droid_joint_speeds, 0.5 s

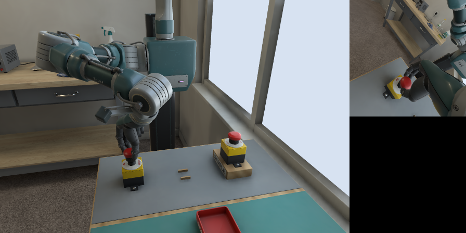R joints 108 35 -113 87 121 -113 -154, 476 -182 103, 0 0 -100, -91 -41 0, 31, tips 15 22 124, 24 68 125, 6 68 125, -10 43 56, -22 42 51. Torso joints 575. Base. Camera 1019 -175 465, -88 19 -44, 22 98 0

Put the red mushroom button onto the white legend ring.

[0.03, -0.02, -0.10, -0.01, 0.03, 0.06, -0.04, 0.84, 0.000, 0.000, 0.000, 0.000, 0.000, 0.000, 0.000, 0.000, 0.000, 0.000, 0.000, 0.000, 0.000, 0.000, 0.000, -0.002, 0.000, 0.000, 0.000]
